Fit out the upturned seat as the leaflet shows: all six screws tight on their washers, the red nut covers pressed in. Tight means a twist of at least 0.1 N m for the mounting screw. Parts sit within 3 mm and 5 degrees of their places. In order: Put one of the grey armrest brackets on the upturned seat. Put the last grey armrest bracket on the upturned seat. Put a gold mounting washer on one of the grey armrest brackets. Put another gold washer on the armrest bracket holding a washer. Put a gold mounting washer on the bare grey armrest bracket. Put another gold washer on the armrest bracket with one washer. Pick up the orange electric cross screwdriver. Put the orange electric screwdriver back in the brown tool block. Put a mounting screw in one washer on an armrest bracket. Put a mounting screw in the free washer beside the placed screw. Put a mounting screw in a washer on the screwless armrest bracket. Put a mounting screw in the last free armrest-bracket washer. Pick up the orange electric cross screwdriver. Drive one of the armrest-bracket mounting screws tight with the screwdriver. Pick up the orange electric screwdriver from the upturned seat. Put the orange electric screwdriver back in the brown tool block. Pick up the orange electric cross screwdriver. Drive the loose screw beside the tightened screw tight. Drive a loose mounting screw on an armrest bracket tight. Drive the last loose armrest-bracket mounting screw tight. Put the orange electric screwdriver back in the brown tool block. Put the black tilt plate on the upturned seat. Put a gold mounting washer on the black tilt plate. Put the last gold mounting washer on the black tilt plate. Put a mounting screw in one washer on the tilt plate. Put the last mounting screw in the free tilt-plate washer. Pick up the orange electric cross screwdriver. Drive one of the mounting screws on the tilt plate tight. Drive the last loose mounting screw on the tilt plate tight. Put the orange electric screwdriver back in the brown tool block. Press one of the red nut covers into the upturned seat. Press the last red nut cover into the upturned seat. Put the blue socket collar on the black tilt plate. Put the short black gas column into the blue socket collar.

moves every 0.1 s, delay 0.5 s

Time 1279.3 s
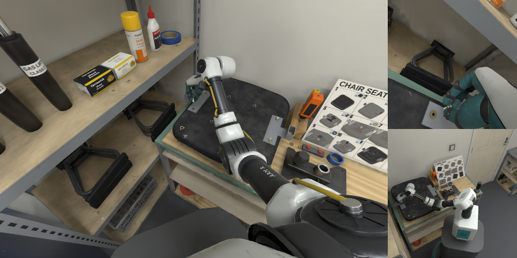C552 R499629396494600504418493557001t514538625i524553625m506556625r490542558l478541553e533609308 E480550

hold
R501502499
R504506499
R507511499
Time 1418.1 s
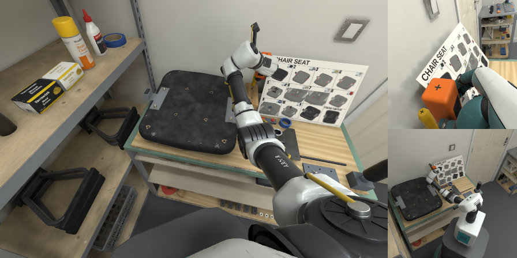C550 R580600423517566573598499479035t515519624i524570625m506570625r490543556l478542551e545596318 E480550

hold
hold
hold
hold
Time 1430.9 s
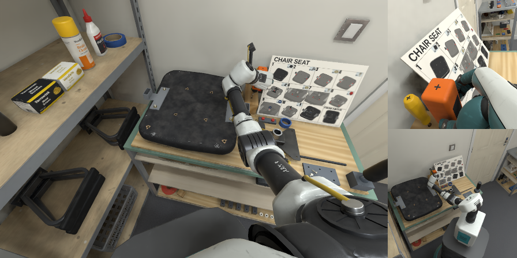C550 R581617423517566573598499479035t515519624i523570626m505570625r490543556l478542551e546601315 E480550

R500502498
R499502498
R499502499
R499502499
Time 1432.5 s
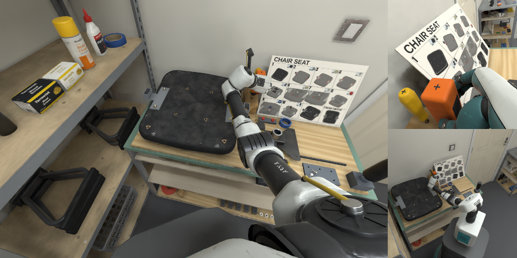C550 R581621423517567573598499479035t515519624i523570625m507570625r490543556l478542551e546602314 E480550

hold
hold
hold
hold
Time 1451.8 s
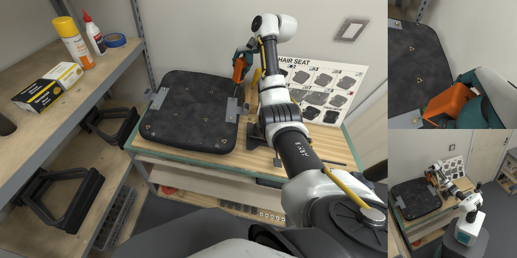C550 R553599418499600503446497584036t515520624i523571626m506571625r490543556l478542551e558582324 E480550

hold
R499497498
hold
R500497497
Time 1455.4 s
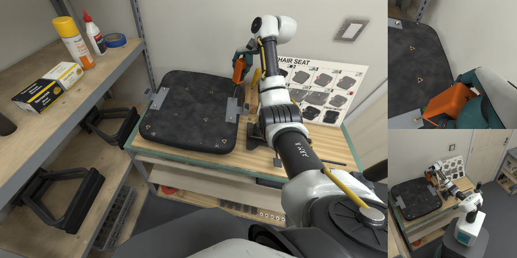C550 R553599418499600503446497584036t515520624i523571626m506571625r490543555l478542551e558583324 E480550

hold
hold
hold
hold
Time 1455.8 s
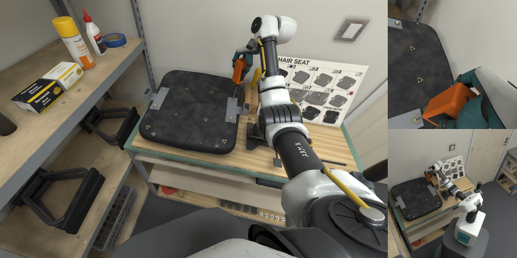C550 R553599418499600503446497584036t515520624i523571626m506571625r490543555l478542551e558583324 E480550

hold
hold
hold
hold
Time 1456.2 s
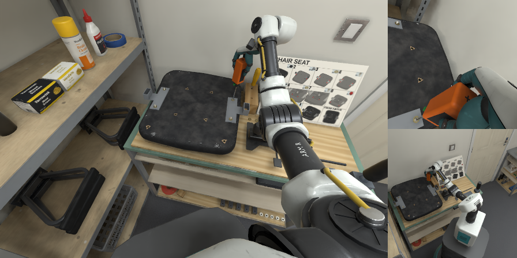C550 R553599418499600503446497584036t515520624i523571626m506571625r490543555l478542551e558583324 E480550

hold
hold
hold
hold
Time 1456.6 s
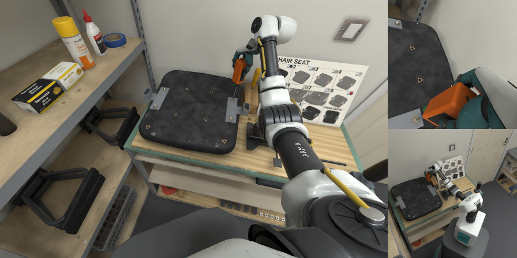C550 R553599418499600503446497584036t515520624i523571626m506571625r490543555l478542551e558583324 E480550

hold
hold
hold
hold
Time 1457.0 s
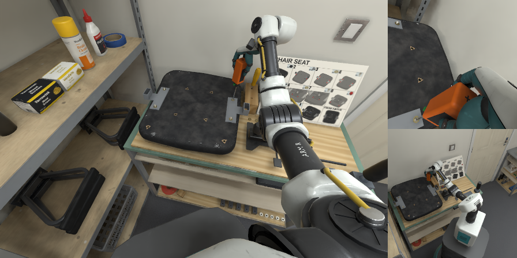C550 R553599418499600503446497584036t515520624i523571626m506571625r490543555l478542551e558583324 E480550

hold
hold
hold
hold
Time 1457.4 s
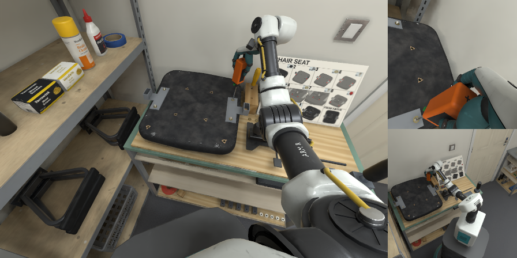C550 R553599418499600503446497584036t515520624i523571626m506571625r490543555l478542551e558583324 E480550

hold
hold
hold
hold
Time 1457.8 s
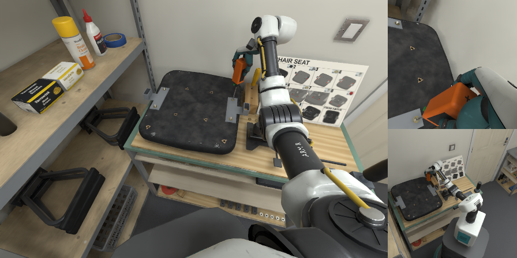C550 R553599418499600503446497584036t515520624i523571626m506571625r490543555l478542551e558583324 E480550

hold
hold
hold
hold
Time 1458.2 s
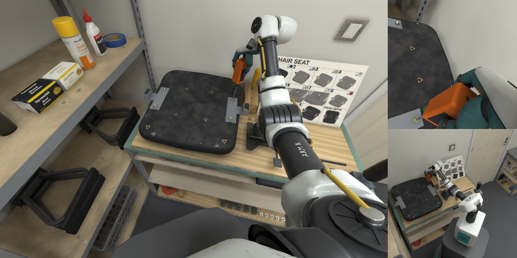C550 R553599418499600503446497584036t515520624i523571626m506571625r490543555l478542551e558583324 E480550

hold
hold
hold
hold
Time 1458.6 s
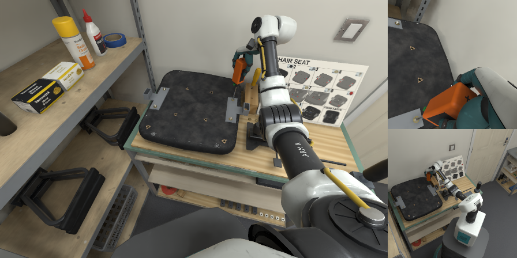C550 R553599418499600503446497584036t515520624i523571626m506571625r490543555l478542551e558583324 E480550

hold
hold
hold
hold
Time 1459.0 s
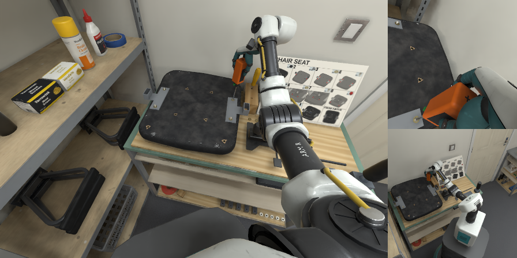C550 R553599418499600503446497584036t515520624i523571626m506571625r490543555l478542551e558583324 E480550

hold
hold
R499498498500503500500
R499498498500505500500
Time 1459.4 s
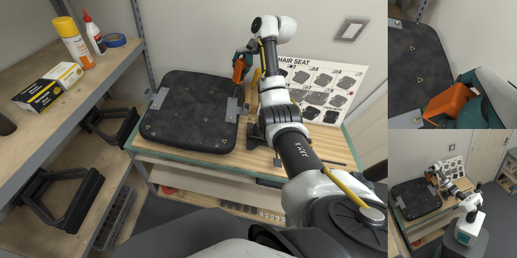C550 R553599418499600503446497584036t515520624i523571626m506571625r490543555l478542551e558583324 E480550

R499498498500506500500
R500498498500506500500
R500498498500506500500
R499498498500506499500
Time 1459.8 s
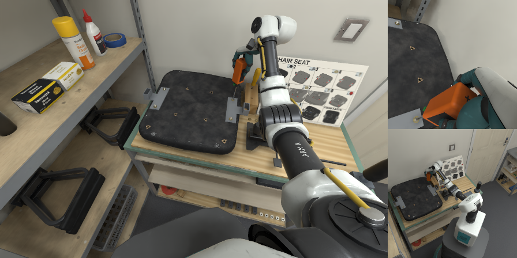C550 R553599418499600503446497584036t515520624i523571626m506571625r490543555l478542551e558583324 E480550

R499498498500506499500
R499498498500506500500
hold
hold
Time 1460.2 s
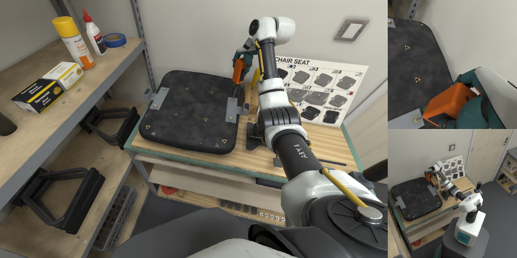C550 R553600418499600503454497589036t515520624i523571626m506571625r490543555l478542551e558584324 E480550

hold
hold
hold
hold
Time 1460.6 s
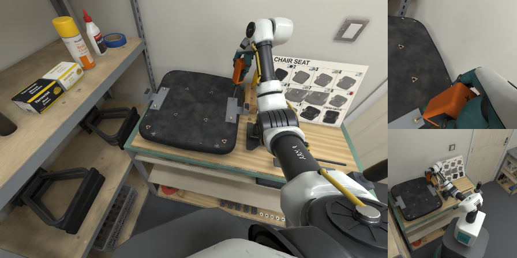C550 R553600418499600503461497592036t515520624i523571626m506571625r490543555l478542551e557586323 E480550

hold
hold
hold
hold
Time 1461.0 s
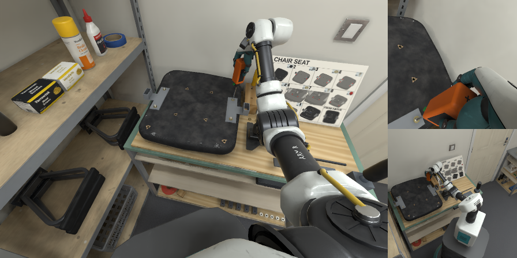C550 R553600418499600503461497592036t515520624i523571626m506571625r490543555l478542551e557586323 E480550

hold
hold
hold
hold
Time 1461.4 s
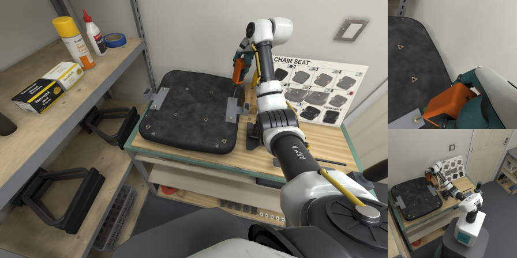C550 R553600418499600503461497592036t515520624i523571626m506571625r490543555l478542551e557586323 E480550

hold
hold
hold
hold
